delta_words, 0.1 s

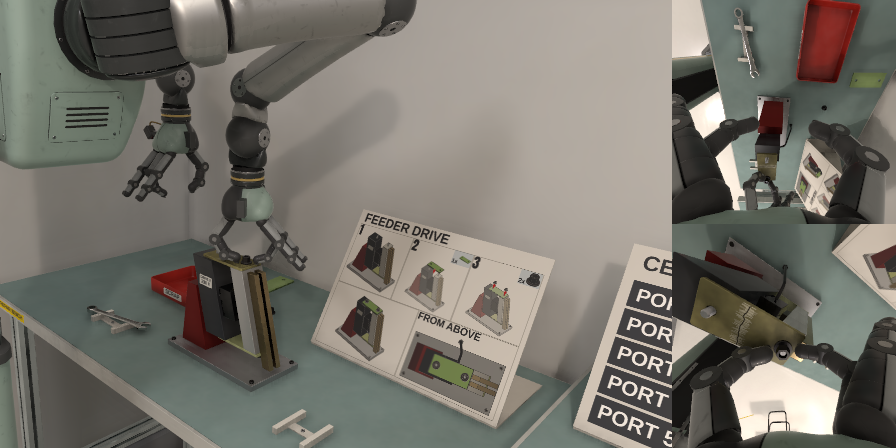R -142 391 1059, 1 100 0, 100 -1 -7, 22, tips 0 -21 129, 23 100 132, 0 19 131, -23 101 130. L -312 311 1241, 1 100 0, 65 0 76, 53, tips 0 36 133, 23 -103 129, 0 -35 135, -23 -103 129. Base. Camera 598, 2 28 96, 100 -6 0

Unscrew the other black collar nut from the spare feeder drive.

R right 0 tipaway 1 cw 25 open 1t500500500i500503498m500500500r500502498 L right 0 open 1t500500499i500500500m500499500r500501500
